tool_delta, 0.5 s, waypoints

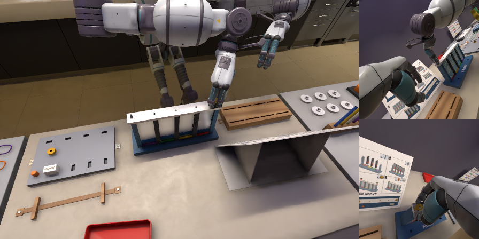R 154 473 480, -1 100 -3, -40 -3 -92, 20, tips 22 37 153, 30 76 154, 5 77 154. L 349 425 651, -17 89 -42, 34 45 83, 31, tips 21 -32 153, 30 -83 155, 6 -84 155. Camera 669, 2 78 63, 100 -2 0

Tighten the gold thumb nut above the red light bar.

R502499500500500500515t500492500i500509500m500509500 L500500500t500500500i500500500m500500500
